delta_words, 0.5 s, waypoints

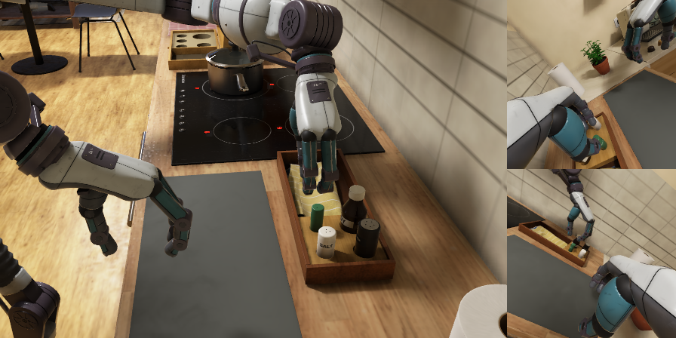R -157 430 498, 10 100 1, 99 -10 3, 68, tips 21 13 154, 30 102 155, 6 102 154. L 95 435 664, 2 100 -6, -15 6 99, 28, tips 21 -34 154, 30 -82 154, 6 -82 155. Base. Camera 1483, 0 53 85, 100 0 0

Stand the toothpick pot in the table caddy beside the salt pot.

R right 0 open 1t500500500i500500500m500500500 L left 25 up 11 away 12 ccw 2 close 1t500501500i500500500m500499500 B500500500
